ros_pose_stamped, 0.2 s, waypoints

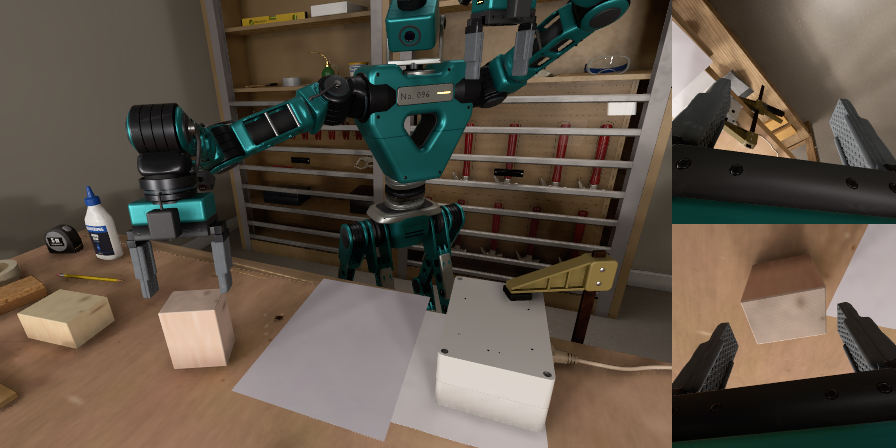R 443 -586 982, 13 -4 -99, 30 95 0, 94. L 347 -10 1226, 0 0 -100, 0 100 0, 94. Camera 936 -525 1250, -88 29 -39, 33 94 -6
right_pose: {position: {x: 0.4425, y: -0.5857, z: 0.9824}, orientation: {x: 0.153, y: 0.986, z: -0.009, w: 0.067}}
right_gripper: {position: 0.0940}
left_pose: {position: {x: 0.3466, y: -0.0105, z: 1.2262}, orientation: {x: 0.000, y: 1.000, z: 0.000, w: 0.000}}
left_gripper: {position: 0.0940}

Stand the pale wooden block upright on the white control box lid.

right_pose: {position: {x: 0.4443, y: -0.5849, z: 0.9634}, orientation: {x: 0.153, y: 0.986, z: -0.009, w: 0.068}}
left_pose: {position: {x: 0.3466, y: -0.0106, z: 1.2262}, orientation: {x: 0.000, y: 1.000, z: 0.000, w: 0.000}}
